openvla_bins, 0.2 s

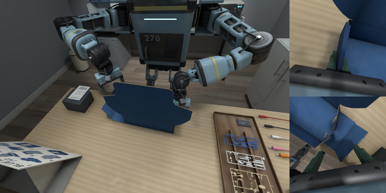R -151 -32 719, 18 69 70, -84 47 -26, 90. L 150 120 697, -6 94 34, -96 -15 24, 9. Base. Camera 602, -7 -71 -70

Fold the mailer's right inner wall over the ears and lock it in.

102 127 136 137 175 164 208 128 128 128 128 128 128 18 128 128 128
